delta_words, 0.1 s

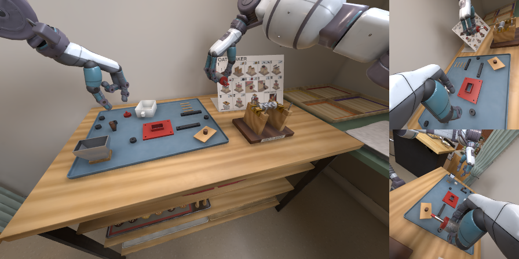R 113 175 590, 7 100 5, -96 8 -27, 28, tips 22 34 153, 31 83 155, 6 84 154. L -262 193 397, 0 100 0, -41 0 -91, 25, tips 21 -27 153, 22 -89 155, 9 -54 93. Camera 397, 0 62 78, 100 0 0

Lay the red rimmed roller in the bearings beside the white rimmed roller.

R right 14 up 6 near 9 ccw 7 tipright 1 close 15t504533488i499478493m500489496 L near 1 close 1t500500500i499500500m500500500
